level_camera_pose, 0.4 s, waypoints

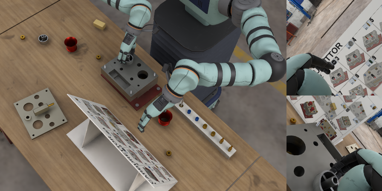R 11 1226 890, 1 100 -3, -59 -1 -81, 34, tips 14 13 105, 17 61 106, 3 60 105. L 94 1052 533, 0 100 1, 76 0 65, 81, tips 13 10 103, 18 -89 104, 3 -90 105. Base. Camera 2143, 5 86 50, 100 -6 0
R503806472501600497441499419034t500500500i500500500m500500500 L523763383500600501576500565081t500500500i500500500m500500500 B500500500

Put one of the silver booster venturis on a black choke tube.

R503807472501600497441499419020t500518497i500488497m501495498
